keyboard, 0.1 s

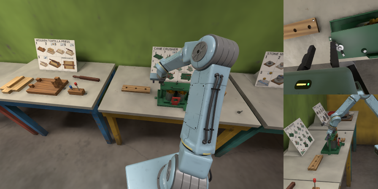R 136 528 655, 4 91 42, 99 0 -11, 43. Base. Camera 695, 0 71 70, 100 0 0

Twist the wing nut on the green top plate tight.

> d8
